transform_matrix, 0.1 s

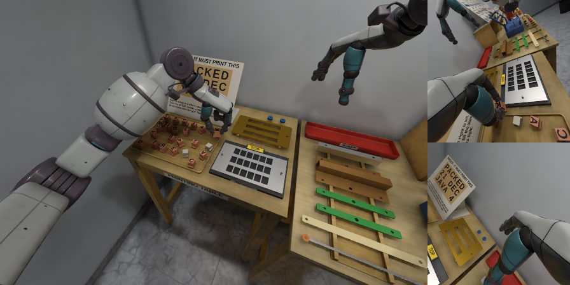R 685 -369 257, 0 0 -100, 100 0 0, 119, tips 21 -14 152, 30 130 154, 6 130 155. L 695 -39 92, -1 0 -100, 3 100 0, 5, tips 21 -40 153, 24 -75 155, 9 -55 79. Base. Head -3 46. Camera 243 -4 491, 70 -3 -72, -5 -100 0
right matrix: 0.000 1.000 0.000 0.685 1.000 0.000 0.001 -0.369 0.001 0.000 -1.000 0.257; gripper: 0.119; thumb: 0.021 -0.014 0.152; index: 0.030 0.130 0.154; middle: 0.006 0.130 0.155
left matrix: -1.000 0.030 -0.007 0.695 0.030 1.000 0.004 -0.039 0.007 0.003 -1.000 0.092; gripper: 0.005; thumb: 0.021 -0.040 0.153; index: 0.024 -0.075 0.155; middle: 0.009 -0.055 0.079
base: 0.000 0.000 0.000
head: -0.050 0.800

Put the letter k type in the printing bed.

right matrix: 0.000 1.000 0.001 0.685 1.000 0.000 0.000 -0.369 0.000 0.001 -1.000 0.257; thumb: 0.021 -0.013 0.152
left matrix: -0.992 -0.126 0.002 0.688 -0.126 0.992 0.003 -0.049 -0.002 0.003 -1.000 0.095; gripper: 0.000; thumb: 0.023 -0.050 0.150; index: 0.026 -0.065 0.151
